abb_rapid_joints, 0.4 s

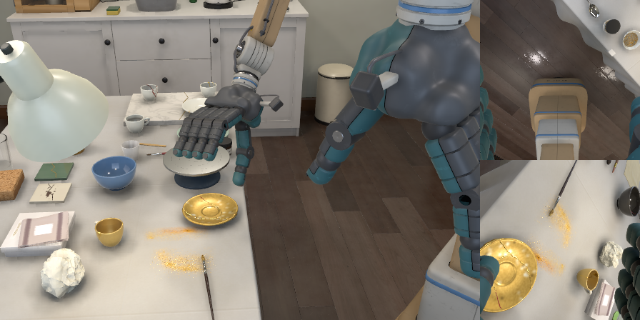R joints -46 101 110 41 5 60, 413 -526 906, 69 21 -70, 72 -9 69, 141, tips 0 -84 181, 43 82 184, 14 82 184, -14 82 184, -43 82 184. L joints 93 -1 32 19 -117 118, 658 -26 1154, -1 0 -100, 0 -100 0, 156, tips 0 97 180, 43 -93 183, 14 -93 183, -14 -93 183, -43 -93 183. Torso joints 530. Camera 1091 134 1433, -66 -58 -48, -66 75 0
T_ROB_R: MoveAbsJ [-46.2,100.8,110.4,40.8,4.6,59.6], vmax, fine, tool0;
T_ROB_R: g_MoveTo 140.9;
T_ROB_R: Set_thumb [0.0,-84.4,180.8];
T_ROB_R: Set_index [42.7,82.3,183.7];
T_ROB_R: Set_middle [14.2,82.3,183.7];
T_ROB_R: Set_ring [-14.2,82.3,183.7];
T_ROB_R: Set_little [-42.7,82.3,183.7];
T_ROB_L: MoveAbsJ [93.1,-1.2,31.5,19.2,-116.8,118.5], vmax, fine, tool0;
T_ROB_L: g_MoveTo 156.4;
T_ROB_L: Set_thumb [0.0,96.6,180.2];
T_ROB_L: Set_index [42.7,-93.4,183.4];
T_ROB_L: Set_middle [14.2,-93.4,183.4];
T_ROB_L: Set_ring [-14.2,-93.4,183.4];
T_ROB_L: Set_little [-42.7,-93.4,183.4];
Set_torso [530.2];

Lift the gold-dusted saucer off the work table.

T_ROB_R: MoveAbsJ [-33.0,83.7,113.5,57.8,-25.6,57.0], vmax, fine, tool0;
T_ROB_R: g_MoveTo 143.4;
T_ROB_R: Set_thumb [0.0,-86.1,180.1];
T_ROB_R: Set_index [42.7,82.9,183.6];
T_ROB_R: Set_middle [14.2,82.9,183.6];
T_ROB_R: Set_ring [-14.2,82.9,183.6];
T_ROB_R: Set_little [-42.7,82.9,183.6];
T_ROB_L: MoveAbsJ [93.2,-1.2,31.2,19.1,-116.6,118.4], vmax, fine, tool0;
